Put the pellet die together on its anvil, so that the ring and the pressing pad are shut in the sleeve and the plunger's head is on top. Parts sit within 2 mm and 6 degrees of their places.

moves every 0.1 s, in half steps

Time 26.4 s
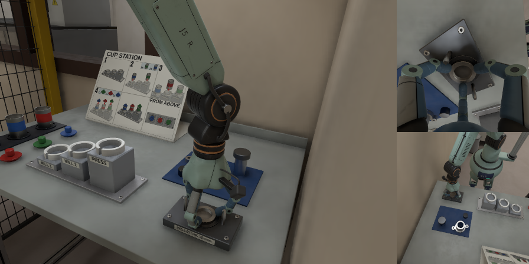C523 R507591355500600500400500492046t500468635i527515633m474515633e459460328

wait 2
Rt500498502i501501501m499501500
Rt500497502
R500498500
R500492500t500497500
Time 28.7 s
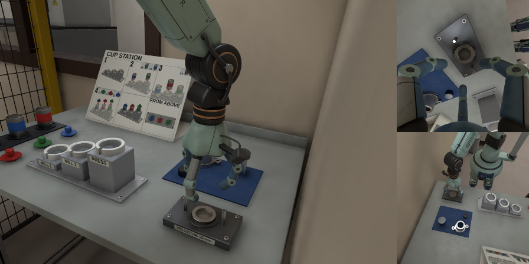C523 R506575359500600500400500492078t500455643i541524644m459524644e452454325

Rt500463507i533519506m466519506
Rt500474501i521512501m478512501
Rt500486498i513508498m487507498
hold
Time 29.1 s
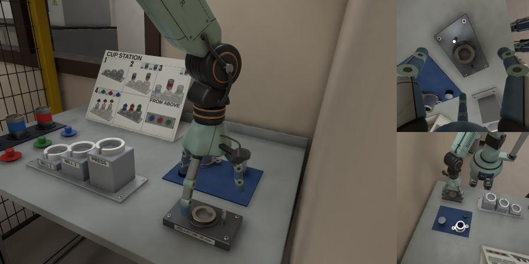C523 R506575359500600500400500492142t500420647i569540647m431540647e452454325

hold
hold
R498500508t500513500i489494500m510494500
R495500513
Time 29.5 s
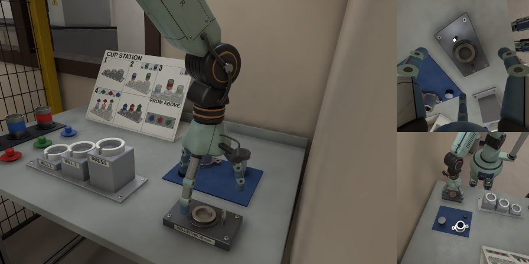C523 R505575360500600500400500492133t500426647i564537647m435537647e452454325

R494500520t500511500i490494500m509495500
R493500521t500506500i491494500m509495500
R493502526t500505500i490494500m509495500
R493502530t500505500i490494500m509495500
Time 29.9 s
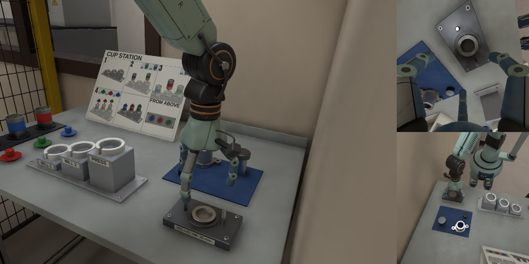C523 R504576365500600500400500492108t500436647i552530647m447531647e452455327

R491502534t500506500i490494500m509495500
R489500535t500507500i490494500m509495500
R490500537t500508500i490494500m509495500
R491500538t500508500i490494500m510495500
